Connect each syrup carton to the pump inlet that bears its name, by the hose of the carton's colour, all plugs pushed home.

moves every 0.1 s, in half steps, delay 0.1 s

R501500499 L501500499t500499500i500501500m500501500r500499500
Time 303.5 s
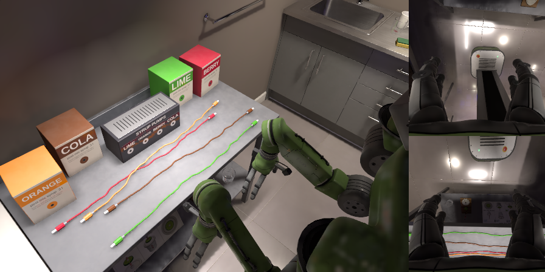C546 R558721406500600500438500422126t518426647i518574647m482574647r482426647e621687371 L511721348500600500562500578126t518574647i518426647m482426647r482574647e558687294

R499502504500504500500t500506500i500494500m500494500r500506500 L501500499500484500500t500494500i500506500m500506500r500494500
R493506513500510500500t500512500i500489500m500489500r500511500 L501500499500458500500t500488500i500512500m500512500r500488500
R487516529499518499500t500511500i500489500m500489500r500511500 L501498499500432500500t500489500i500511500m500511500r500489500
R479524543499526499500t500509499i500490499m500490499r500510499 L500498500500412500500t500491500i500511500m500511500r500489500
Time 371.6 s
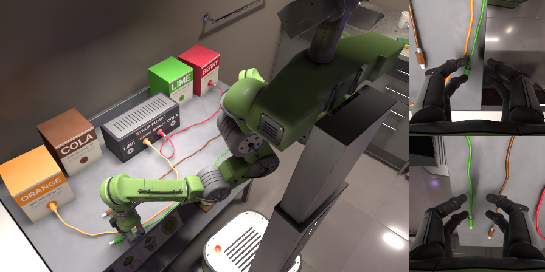C546 R553740498502600501423500563034t519475647i518525647m482525647r482475647e610705457 L446740365498600499572500431034t519525647i518475647m482475647r482525646e516704388

L501500498 B498498484
hold
hold
hold
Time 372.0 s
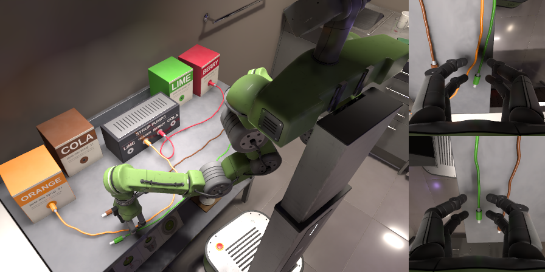C546 R559740500502600501426500567034t519475647i518525647m482525647r482475647e614706455 L445740370498600499569500428034t519525647i518475647m482475647r482525646e516704392

hold
hold
R509506507t500502500i500498500m500497500r500502500 L501504493500506500500t500497500i500503500m500503500r500498500
R512514514t500505499i500493498m500493498r500507498 L494512485500512500500t500495500i500505500m500505500r500496500
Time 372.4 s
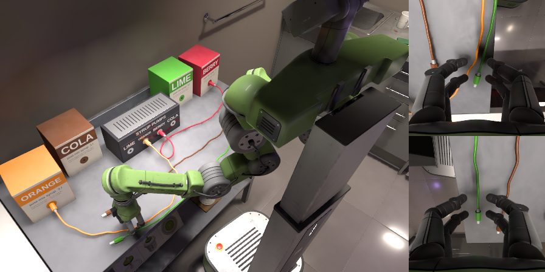C546 R559741500502600501425500567033t519476647i518525647m482525647r482475647e614706455 L445741370498600499568500426032t519524647i518476647m482475647r482525646e515704392

R515524522t500502500i500498500m500498500r500502500e501510496 L486520476500518500500r500496500e491502493
R517530526t500505499i500493498m500493498r500507498e502510494 L484526469499522502500t500497499i500504499m500505499r500496499e489500491
R517532521t500499501i500502501m500502501r500498501e502508494 L487528474499520502500t500491497i500513496m500514496r500487496
R512528514502500501500m500502501 L494528482499514502500t500500501i500500501m500499500r500499500
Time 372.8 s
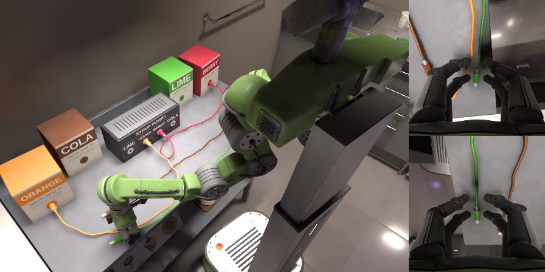C546 R562746505502600501425501567024t519480646i518519646m482519645r482481646e614708454 L442746365498600499558500418022t519519646i518481646m482481646r482520646e513704391

R508526506 L500520487500508500500t500503501i500497501m500496501
R505524504t500499500 L507514488r500505502
R502516501 L510506487
R501508498 L511502486
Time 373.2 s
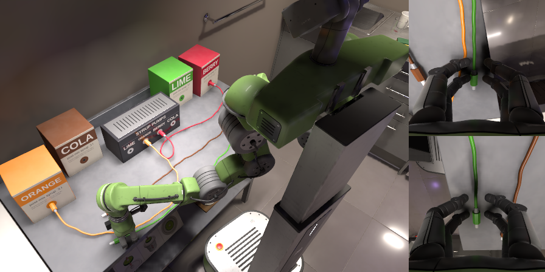C546 R563752506501600502425500567029t519477647i518522647m482522647r482478647e615711453 L442750362499600499553500415024t519521647i518480646m482480646r482520646e513706389

L509500489
R503504500
L500500503
Rt500503500i500497500m500497500r500503500 L498504506t500497500i500502500m500502500r500498500
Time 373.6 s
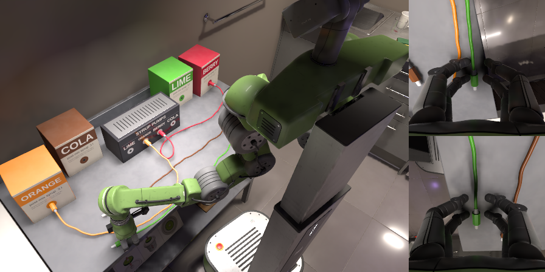C546 R563752506501600502425500567029t519478647i518522647m482522647r482477647e615711453 L443750360498600499553500415024t519521646i518480646m482480646r482520646e513707389

Rt500505500i500495500m500495500r500505500 L499506504t500495500i500504500m500505500r500496500
Rm500495500r500505500 L500508503i500504500
Rt500505500i500495500m500495500r500505500 Lt500495500i500504500m500505500r500496500
Rt500505500i500495500m500495500r500505500 Lt500495500i500504500m500505500r500496500
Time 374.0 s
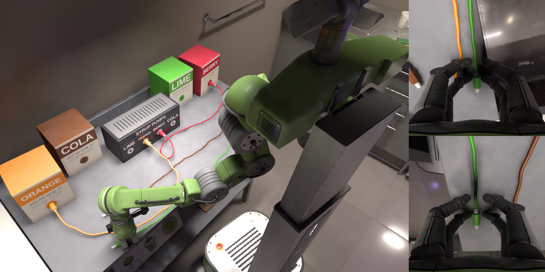C546 R563752506501600501425500567021t519482647i518518646m482518647r482482647e615711453 L443752361498600499554500416016t519516646i518484646m482484646r482517646e513707389

Rt500505500i500495500m500495500r500506500 Lt500495500i500504500m500501500r500499500
Rt500505500i500495500m500499500r500501500 Lt500495500i500504500m500499500r500501500
Rt500505500i500495500 Lt500495500i500504500
Rt500505500i500495500 Lt500495500i500505500
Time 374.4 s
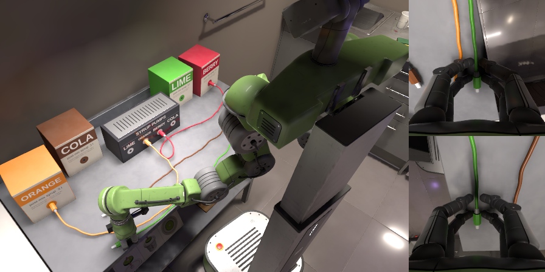C546 R563752506501600502425500567009t519488647i518513647m482516647r482484647e615711453 L443752361498600499553500416006t519510646i518488646m482484647r482517647e513707389

Rt500505500i500495500 Lt500495500i500505500
Rt500505500i500495500 Lt500494500i500506500
Rt500506500i500494500 Lt500493499i500507499
Rt500507499i500493499 Lt500496498i500504498m500503499r500498499
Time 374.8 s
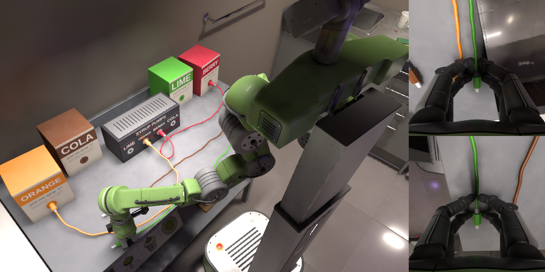C546 R563752506501600502425499567004t519491648i518510648m482516647r482484647e615711453 L443751361498600499554500416003t518507648i518488648m482483647r482517647e513707389

Rt500504498i500496498m500497499r500503499 Lt500485493i500520491m500518493r500482494
Rt500515492i500480490m500481492r500519492 Lt500476486i500534481m500532484r500469485
Rt500525486i500467480m500468483r500532483 Lt500469480i500542472m500539476r500462477
Rt500531481i500459471m500460475r500540475
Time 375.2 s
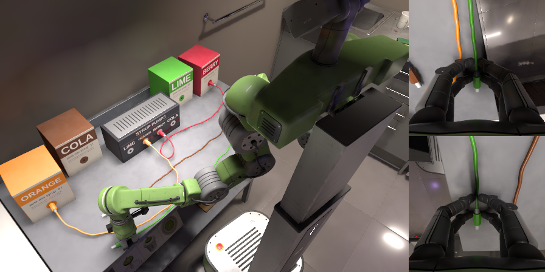C546 R563752506501600501425500567003t519491647i518509647m482514646r482486646e615711453 L443751361499600499553500416002t518507648i518489647m482487646r482514646e513707389

Ri500459472 Lm500537477
Rr500538476
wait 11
R502498501 L502496501
R501488498500500500500 L503488502
R498472496 L508474503
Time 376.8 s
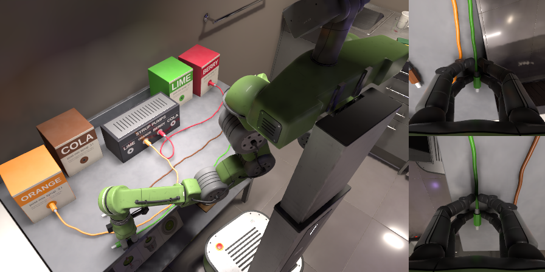C546 R563752506501600501425500567002t519491647i518509647m482514646r482487646e615711453 L443751361499600499553500415002t518507648i518489647m482487646r482514646e513707389

R492458494500498500500 L511462506
R477450497499492502500 L508452512500504500500
R461448505496486502500 L501446518500510500500
R441452520496478502500 L483446528500518500500
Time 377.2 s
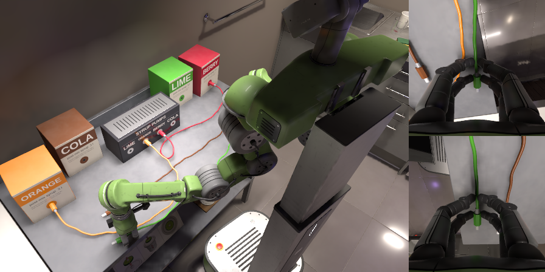C546 R560744505500600501424500565002t519491647i518509647m482514646r482487646e613706455 L444744362498600499552500415002t518507648i518489647m482487646r482514646e514704390

R427456531496470502500 L463448537500524500500
R419460538493466502500 L449450539500528500500
R416460541493464502500 L443452539500532500500
R418458542495464503500 L443452539500532500500
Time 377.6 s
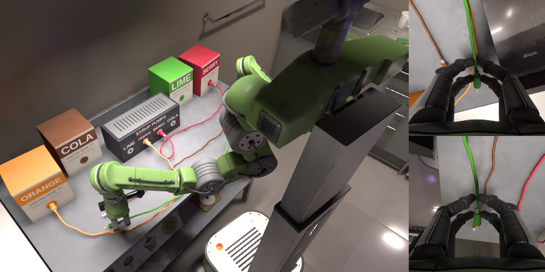C546 R543733512500600496411502545002t519491647i518509647m482514646r482487646e597694469 L436732370498600499535499406002t519507648i518489647m482487646r482514646e506694390

R419458541496466505500 L449452541500532500500
R421460539496464505500 L459460542500532500500
R425462537496464505500e430450549 L473472547502532501500e481486505
R438470533499464504500 L495488555502532501500
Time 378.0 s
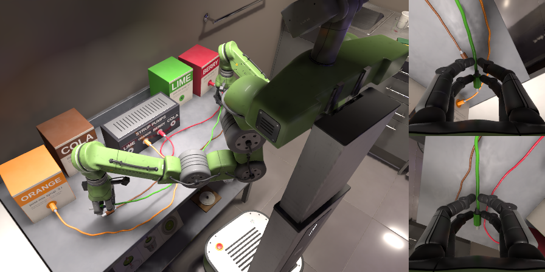C546 R525725520501600492402503519002t519491647i518509647m482514646r482487646e581684481 L425723380499600499511499401002t519507648i518489647m482487646r482514646e497687392

R453478524502464504500 L517504559500532500500
R469492514503466502500 L533514562500532500500
R479502504505466504500 L540516562500532500500
R484514500505464504500 L544520563501532498500
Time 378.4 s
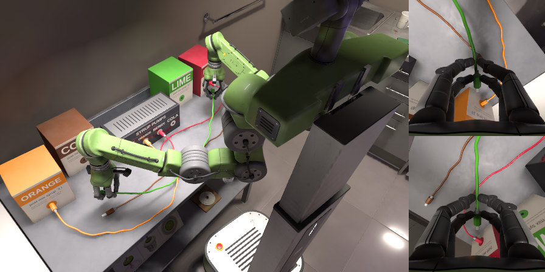C546 R515721525502600492400502493002t519491647i518509647m482514646r482487646e574679485 L428724393498600499487499401002t519507648i518489647m482487646r482514646e503689397

R484520498503464502500 L543522565501532498500e532520518
R480524497502464501500e486500502 L540522565501532498500e530520516
R478528495499464502500e486500502 L540522565500532497500e529516515
R479528494500464503500 L542520566500532497500
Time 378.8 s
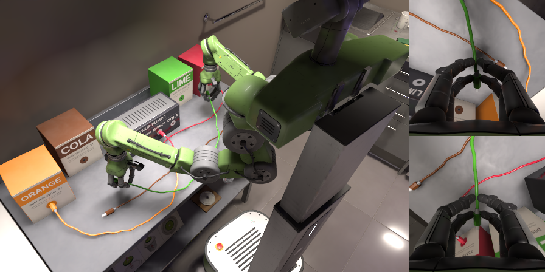C546 R512726524503600495405501470002t519491647i518509647m482514646r482487646e571680485 L436729405498600499466499406002t519507648i518489647m482487646r482514646e509692399

R481530492500464503500 L542522566501532498500
R479526494500464503500 L543520565501532498500
R481526495502466501500 L542520564501532498500
R481528495502466501500 L537520563501530498500
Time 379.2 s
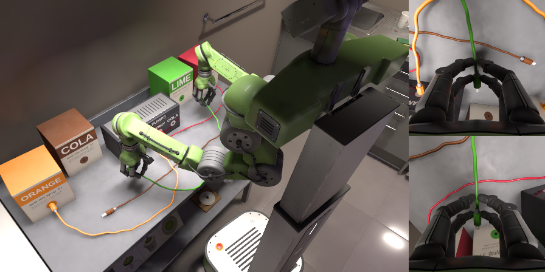C546 R506732523504600495416500445002t519491647i518509647m482514646r482487646e568682485 L445733420499600499444498417002t519507648i518489647m482487646r482514646e516695401

R477528497500468503500 L528522561501526498500
R475526506499476502500 L511522550501518498500
R473524514499484502500 L496518540501512498500
R475518519502492501500 L486514530
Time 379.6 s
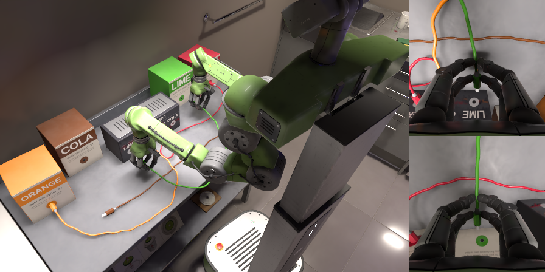C546 R501738523504600496431500428002t519491647i518509647m482514646r482487646e564683486 L450738432500600499430499429002t519507648i518489647m482487646r482514646e518699403

R479510517 L485508519
R488502511 L493502509
R498500506500500503500 L498498503
R502498501
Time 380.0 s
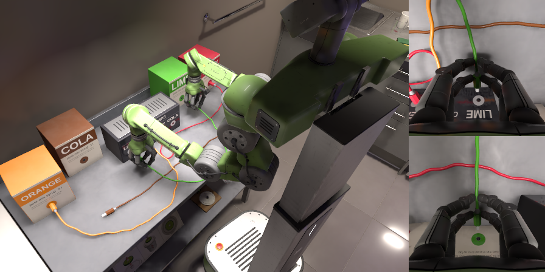C546 R496741527505600496434500425002t519491647i518509647m482514646r482487646e559682489 L447741437501600499428500431002t519507648i518489647m482487646r482514646e514700406

hold
hold
hold
R496498505 L496498505
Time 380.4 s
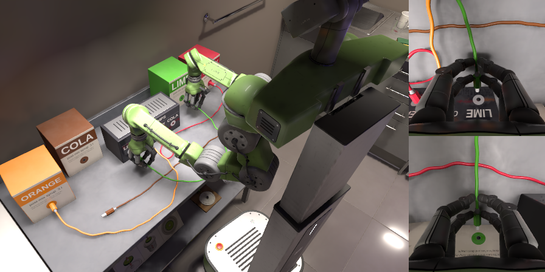C546 R496741527504600496434500425002t519491647i518509647m482514646r482487646e559683489 L447741437500600499428500431002t519507648i518489647m482487646r482514646e514700406

R491498508 L491498508
R484498513500498500500 L484498513
R482500516 L482500516e477490513
R482498516 L483498515
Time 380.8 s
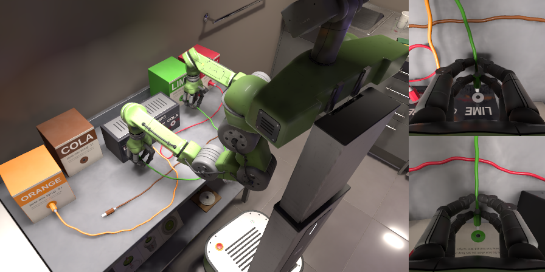C546 R493741529504600496434500425002t519491647i518509647m482514646r482487646e555680492 L444741440501600499428500431002t519507648i518489647m482487646r482514646e510699408

R487498513500500500500 L487498513
R490498510 L491498511
R491496511 L493496509
R494496508 L494496508
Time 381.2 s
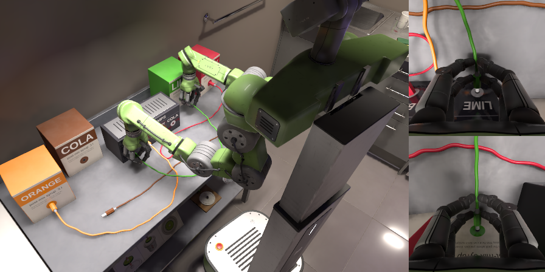C546 R489742532505600496434500425002t519491647i518509647m482514646r482487646e552677494 L441741443501600499428500431002t519507648i518489647m482487646r482514646e507698410

R496498505 L496498505
L498498503
R499498504
hold
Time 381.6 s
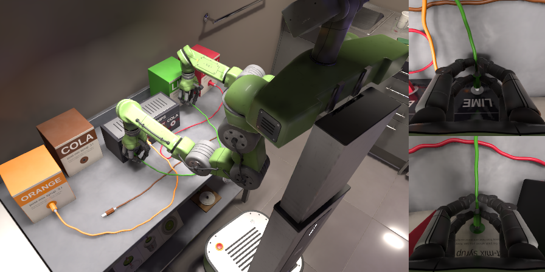C546 R489741533505600496434500425002t519491647i518509647m482514646r482487646e551677495 L440741443501600499428500431002t519507648i518489647m482487646r482514646e506698410

hold
L494498508
L486498514
L481498518
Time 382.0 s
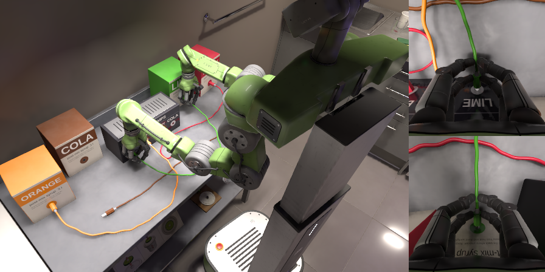C546 R489741533505600496434500425002t519491647i518509647m482514646r482487646e551677495 L439741444501600499428500430002t519507648i518489647m482487646r482514646e505698411

L484496518
L482494519
L485496516
L483496515
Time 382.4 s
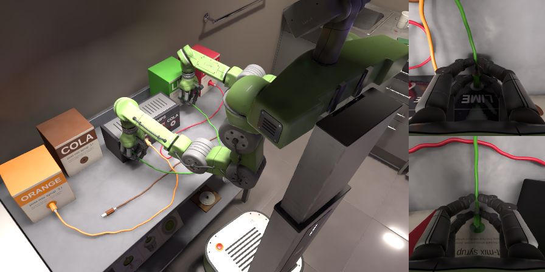C546 R489741533504600496434500424002t519491647i518509647m482514646r482487646e551677495 L437741446501600499428500430002t519507648i518489647m482487646r482514646e502697412

hold
hold
hold
L491498511
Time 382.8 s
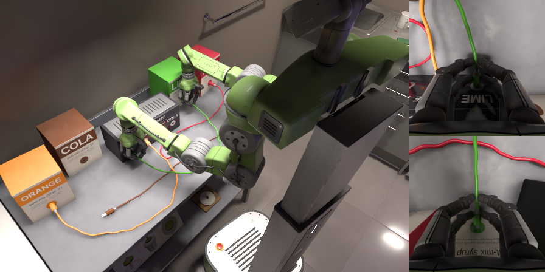C546 R489741533504600496434500425002t519491647i518508647m482514646r482487646e551677495 L437741446501600499428500430002t519507648i518489647m482487646r482514646e502697413

L494498508t500470481i500540473m500536478
L496498505500500500500t500480487i500530482m500527485r500472485
L500498503t500499495i500508494m500507496r500491496
L502500501t500513498i500491499m500493500r500506500
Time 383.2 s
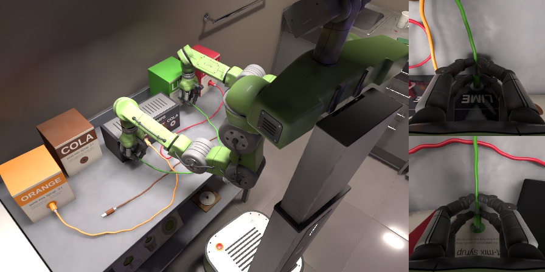C546 R489741533504600496434500425001t519491647i518508647m482514646r482487646e551677495 L437741446501600499428500430002t519507648i518489647m482487646r482514646e502697413

L502500501t500515500i500488500m500490501r500508501
Lt500514501i500486501m500490501r500508501
Lt500505501i500494501m500495501r500505501
L504496498r500501500
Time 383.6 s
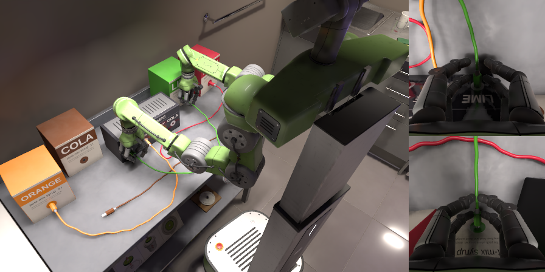C546 R488741534505600496434500425002t519491647i518508647m482514646r482487646e551677495 L437741446501600499428500430029t519523646i518478646m482478646r482522647e503698412

L505494497t500498500m500501500
L507488495m500501500r500499500
L508478493
L513466490500502500500
